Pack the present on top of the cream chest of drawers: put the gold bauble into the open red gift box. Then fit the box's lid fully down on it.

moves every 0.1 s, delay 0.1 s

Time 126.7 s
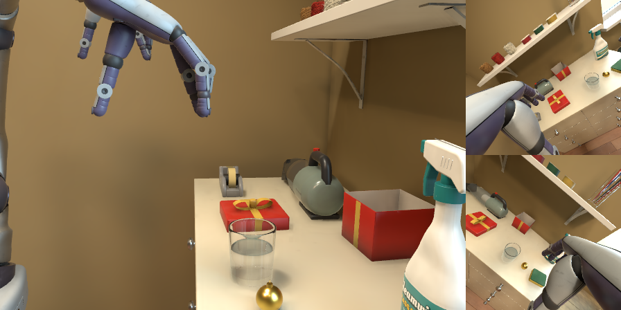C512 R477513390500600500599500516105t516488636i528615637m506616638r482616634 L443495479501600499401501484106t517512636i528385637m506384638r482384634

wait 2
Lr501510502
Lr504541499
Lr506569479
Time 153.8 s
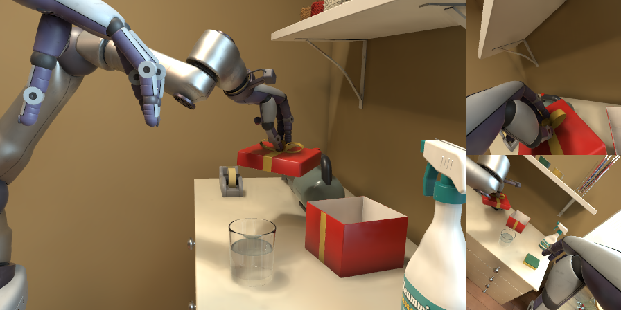C512 R465513368500600500599500516105t516488636i528615637m505616638r482616634 L531539474532594511446527420012t517465637i524435638m506438638r489472571

L535495465500518499500
L535494464500518499500
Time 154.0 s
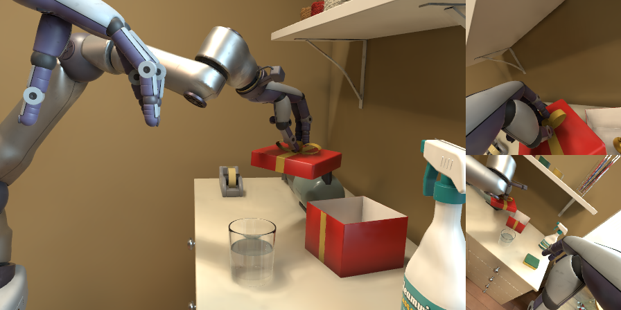C512 R465513368500600500599500516105t516488636i528615637m506616638r482616634 L538537466533594507436527428012t517465637i524435638m506438638r489472571

L535495465500518499500
L534498466499519499500
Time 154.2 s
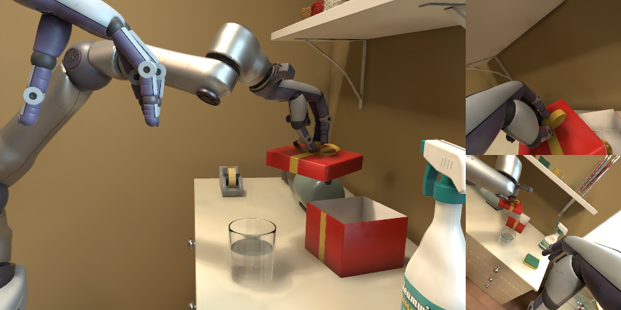C512 R465513368501600500599500516105t516488636i528615637m506616638r482616634 L546536458534594502427528438012t517465637i524435638m505438638r489472571

L529504472499518499500
L523511478500517498500
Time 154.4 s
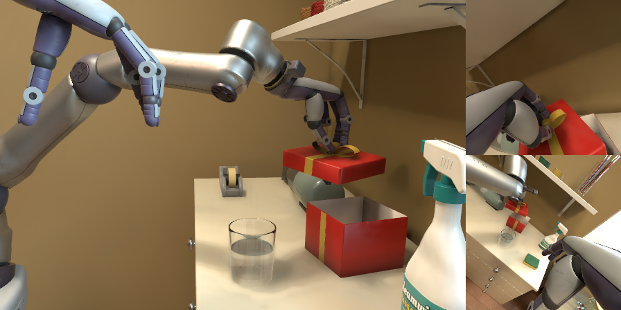C512 R465513368501600500599500516105t516488636i528615637m506616638r482616634 L553536450534594497419527449012t517465637i524435638m506438638r489472571

L517519486500516499500
L511523492500514500500
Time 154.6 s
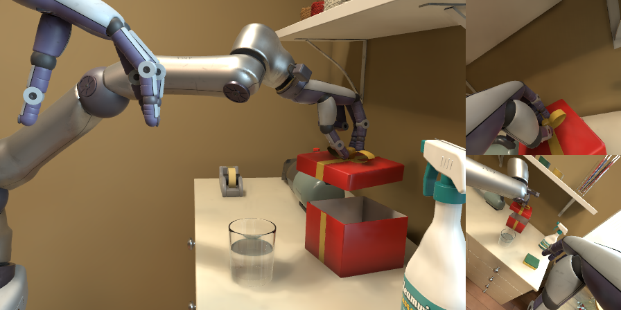C512 R465513368501600500599500516105t516488636i528615637m505616638r482616634 L558538444534594493413528460012t517465637i524435638m506438638r489472571

L506522496499510501500
L502517499499507500500
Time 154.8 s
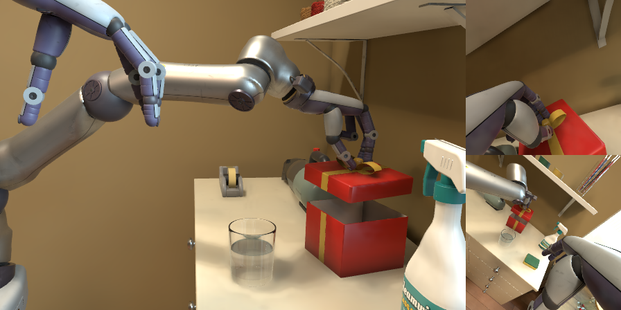C512 R465513368500600500599500516105t516488636i528615637m505616638r482616634 L560543442533594490409528470012t517465637i524435638m506438638r489472571

L500510500
L500504500
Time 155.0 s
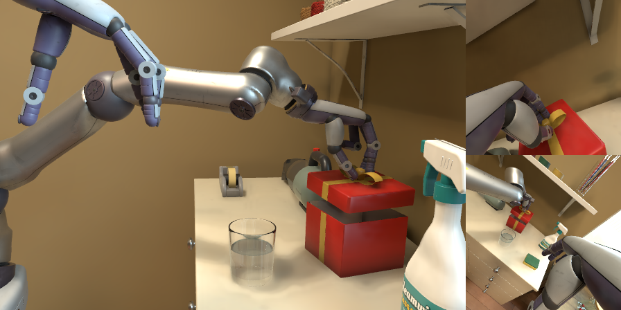C512 R465513368500600500599500516105t516488636i528615637m505616638r482616634 L561546441532594488407528475012t517465637i524435638m506438638r489472571

hold
hold
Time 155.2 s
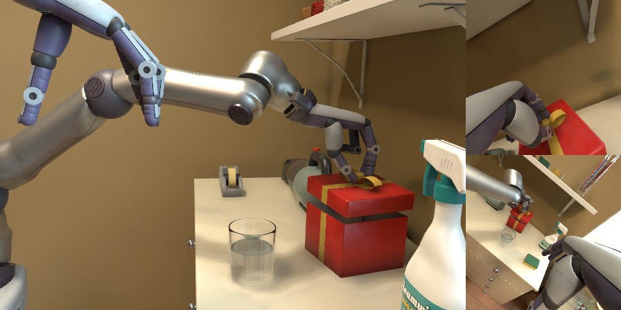C512 R465513368500600500599500516105t516488636i528615637m506616638r482616634 L561547441532594487407528475012t517465637i524435638m506438638r489472571

hold
L499502501499500500500
L499503501498500500500
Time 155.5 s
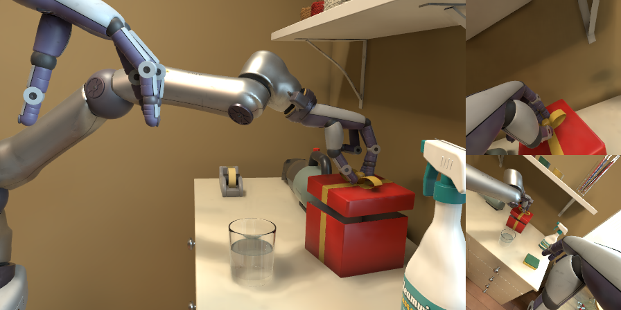C512 R465513368500600500599500516105t516488636i528615637m506616638r482616634 L561548441532594487407528475012t517465637i524435638m505438638r489472571

L499504501497500499500
L498505500497501499500
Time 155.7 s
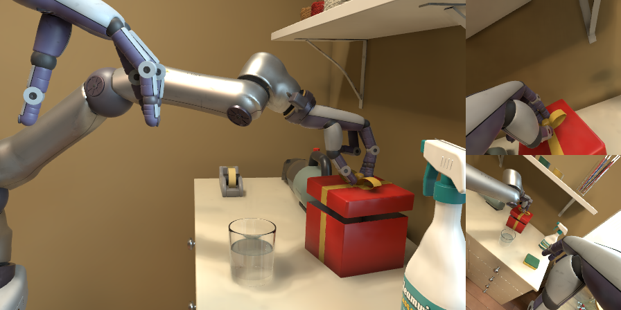C512 R465513368500600500599500516105t516488636i528615637m505616638r482616634 L561548442532594485407528475012t517465637i524435638m506438638r489472571

L498504501497501500500t500485496m500507497r500500499
L498504501497500500500
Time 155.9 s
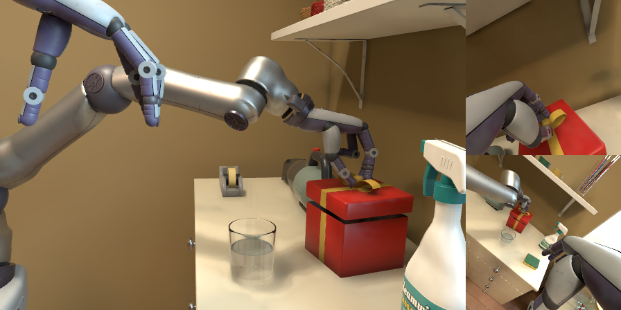C512 R465513368500600500599500516105t516488636i528615637m506616638r482616634 L560549442532593483407528475012t517465637i524435638m506438638r489472571

L499505501
L500506500
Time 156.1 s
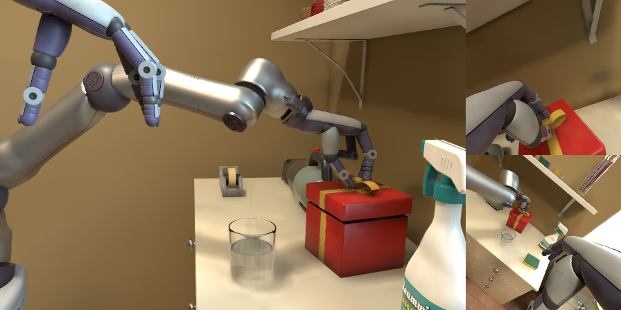C512 R465513368500600500599500516105t516488636i528615637m505616638r482616634 L560550442532593481407527474012t516465637i524435638m505438638r489472570

L500506500
L500506500
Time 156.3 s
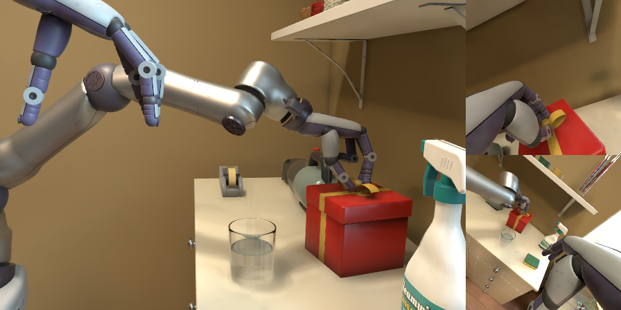C512 R465513368500600500599500516105t516488636i528615637m505616638r482616634 L560552442532593481407527474012t516465637i524435638m506438638r489472570

L500505500
L500507500
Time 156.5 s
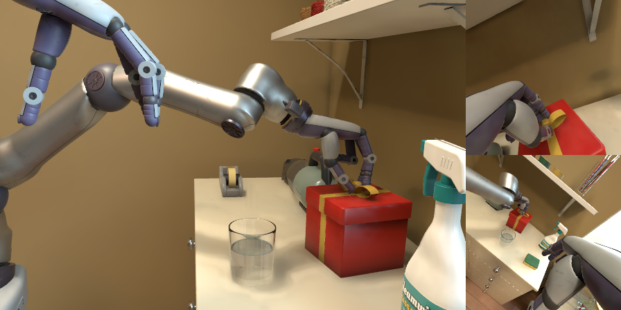C512 R465513368500600500599500516105t516488636i528615637m505616638r482616634 L560552442533593481407528474012t516465637i524435638m505438638r489472570

L500509500
L500500500
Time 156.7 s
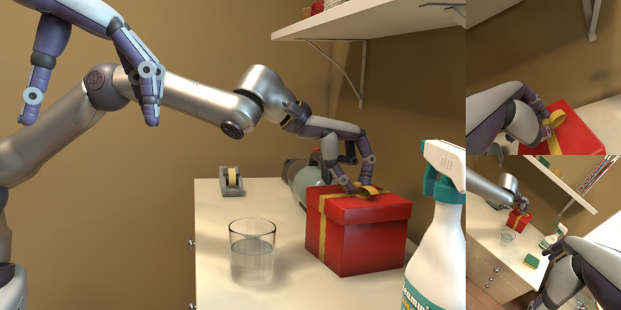C512 R465513368500600500599500516105t516488636i528615637m506616638r482616634 L560552442533592481408528474012t516465637i524435638m506437638r489472570

hold
hold
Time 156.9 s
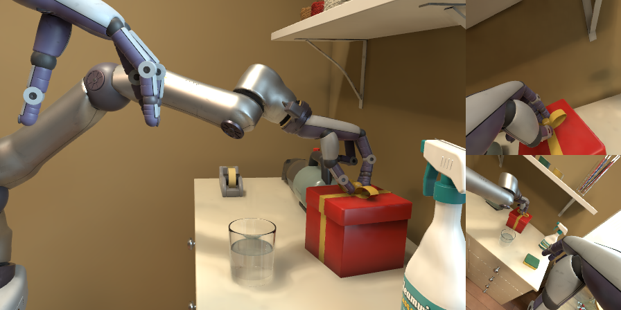C512 R465513368500600500599500516105t516488636i528615637m506616638r482616634 L560552442533593481407527474012t517464637i524435638m506437638r489472570

hold
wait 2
L500499500500499500500
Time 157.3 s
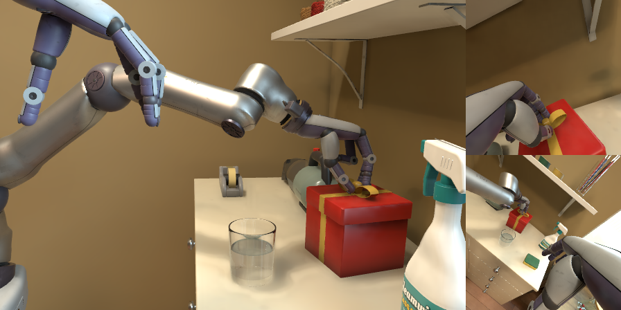C512 R465513368500600500599500516105t516488636i528615637m505616638r482616634 L560552442533593481407527474012t517464637i524435638m506437638r489472570

L500498500500498500500
L499497500501497500500t500489496i500506498
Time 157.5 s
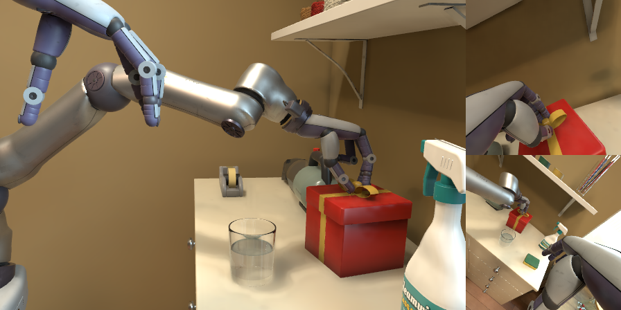C512 R465513368500600500599500516105t516488636i528615637m505616638r482616634 L560552442533593481408527473012t516464637i524435638m505437638r489472570

L499497500501497500500t500491497i500504499m500506497
L500498500500498499500
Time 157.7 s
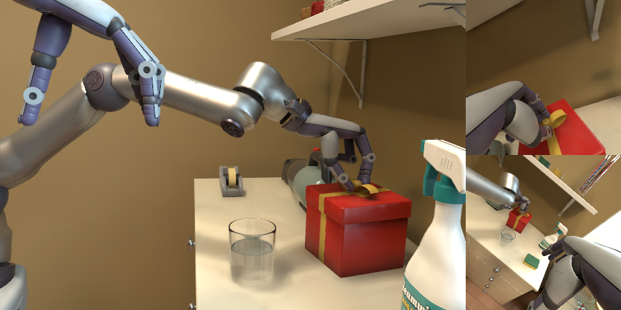C512 R465513368500600500599500516105t516488636i528615637m505616638r482616634 L559551442533593483408527471012t516465637i524435638m506437638r489472570

L500500500
L500500500
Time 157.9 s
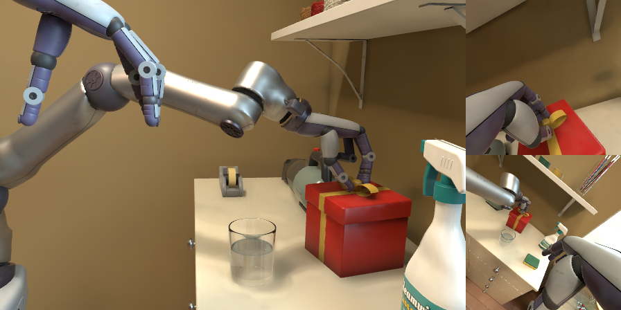C512 R465513368500600500599500516105t516488636i528615637m506616638r482616634 L560551442534593483409528470013t516465637i524435638m506437638r489472570

hold
hold
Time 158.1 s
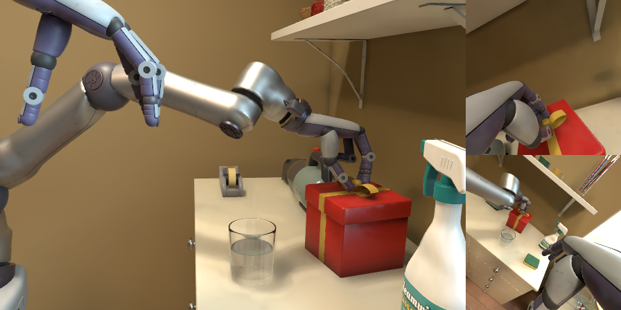C512 R465513368500600500599500516105t516488636i528615637m505616638r482616634 L560551442534593483409528470013t516465637i524435638m506437638r489472570

L500500500498499501500
L500501500497499501500
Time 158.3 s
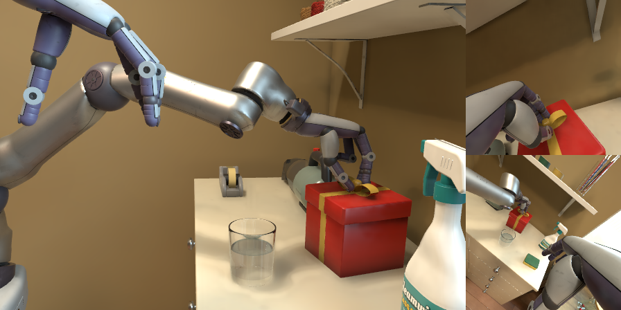C512 R465513368500600500599500516105t516488636i528615637m506616638r482616634 L560551442534593483409528470013t516465637i524435638m506437638r489472570

L500503500
L500505500
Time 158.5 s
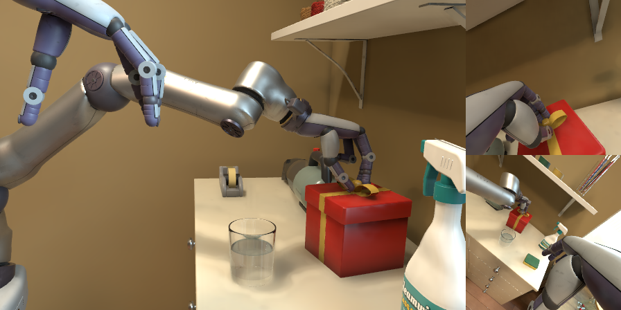C512 R465513368500600500599500516105t516488636i528615637m506616638r482616634 L560552442533592481409526469013t516465637i524435638m506437638r489472570

L500505500
L500505500
